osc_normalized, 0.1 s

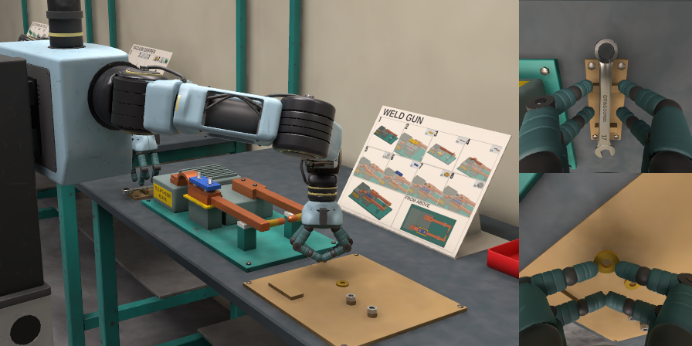R 444 -295 23, -11 -13 -99, 75 -66 0, 15, tips 19 -14 109, 19 17 109, -19 7 108, -19 -6 108. L 449 426 40, 0 0 -100, 11 99 0, 27, tips 19 22 131, 19 -22 131, -19 -22 131, -19 22 131. Base. Camera -527 -1288 611, 61 75 -27, 78 -63 1

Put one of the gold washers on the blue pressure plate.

[0.005, 0.017, 0.172, 0.000, 0.000, 0.000, 1.00, 0.000, 0.000, 0.000, 0.000, -0.011, -0.011, 0.000, -0.008, -0.007, 0.000, 0.008, -0.007, 0.000, 0.000, 0.000, 0.000, 0.000, 0.000, 0.51, 0.000, 0.000, 0.000, 0.000, 0.000, 0.000, 0.000, 0.000, 0.000, 0.000, 0.000, 0.000, 0.000, 0.000, 0.000]
